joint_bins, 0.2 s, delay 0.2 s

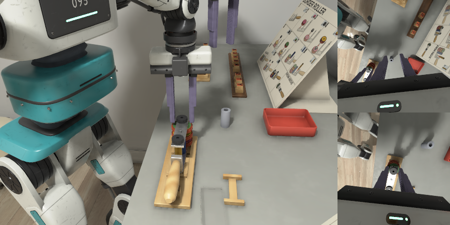R joints 119 2 -117 98 -62 64 147, 383 33 912, 0 0 -100, 91 42 0, 34. L joints 110 54 -87 111 -72 104 23, 399 240 1039, 0 0 -100, 60 80 0, 42. Torso joints 328. Base. Camera 665 -502 1272, -44 74 -50, 87 49 -4

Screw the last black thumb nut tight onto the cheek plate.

118 133 139 128 117 139 47 68 128 128 128 128 128 128 128 84 128 128 128 128
